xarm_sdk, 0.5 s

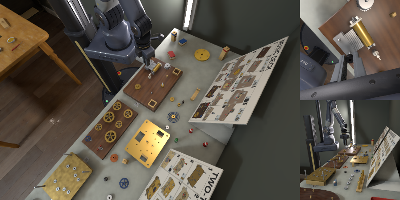R 263 -115 85, 0 -1 -100, 77 -64 0, 16. Base. Camera 470 -598 720, -18 39 -90, 96 27 -8
arm.set_servo_cartesian([263.5, -114.8, 85.5, 179.7, 0.2, 50.5])
arm.set_gripper_position(122)
base.move(0.0, 0.0, 0.0)

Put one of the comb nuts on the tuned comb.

arm.set_servo_cartesian([264.3, -115.1, 75.8, 179.6, -0.3, 50.5])
arm.set_gripper_position(71)
base.move(0.1, 0.0, 0.0)
